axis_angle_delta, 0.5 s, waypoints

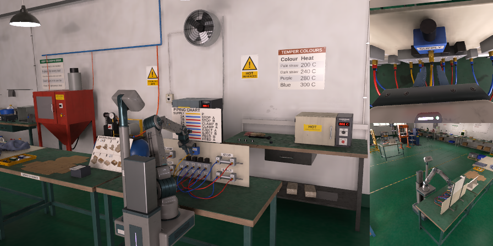R 627 156 1048, 50 0 -87, 1 -100 0, 26. Base. Camera -1289 -938 1625, 85 50 -16, 50 -86 -3

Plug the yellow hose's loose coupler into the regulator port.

position: -1.2 -0.5 3.4; rotation: 0.14 0.65 -0.75 0.3
base: 0.0 0.0 0.0
